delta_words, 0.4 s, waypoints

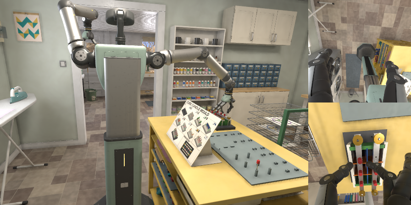R 606 460 1454, -2 100 2, -97 -2 -23, 31, tips 0 -25 145, 23 103 129, 0 24 146, -23 101 131. L -541 -3 1589, 0 100 0, 97 0 23, 126, tips 0 76 145, 23 -74 147, 0 -74 147, -23 -74 147. Base. Camera 1432, 1 26 96, 100 -3 0

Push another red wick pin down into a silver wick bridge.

R left 1 down 22 tipnear 1 tipright 1 open 1t500500500i500499500m500500500r500502498 L away 1 B500500500
